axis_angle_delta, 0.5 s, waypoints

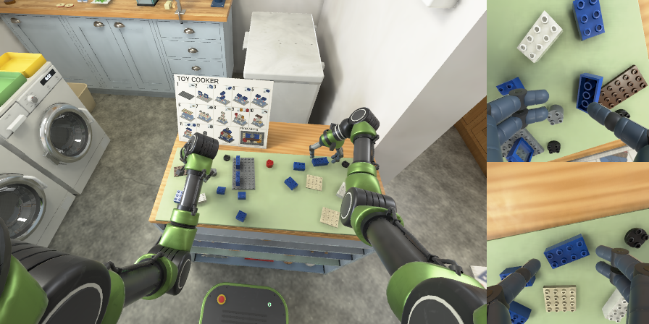R 682 -283 61, 0 0 -100, -9 -100 0, 71, tips 0 -45 145, 12 44 146, -12 44 146. L 543 226 75, 0 0 -100, 49 87 0, 44, tips 0 31 129, 12 -30 130, -12 -30 131. Base. Camera 106 6 829, 56 5 -83, 9 -100 0

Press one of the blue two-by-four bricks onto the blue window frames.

right position: 0.0 -0.1 0.1; rotation: 0.00 -0.01 -1.00 24.1; gripper: 5.1; thumb: 0.0 1.1 0.0; index: 0.0 -1.1 0.0; middle: 0.0 -1.1 0.0
left position: 0.0 0.0 0.0; gripper: 4.4; thumb: 0.0 0.0 0.0; index: 0.0 0.0 0.0; middle: 0.0 0.0 0.0
base: 0.0 0.0 0.0
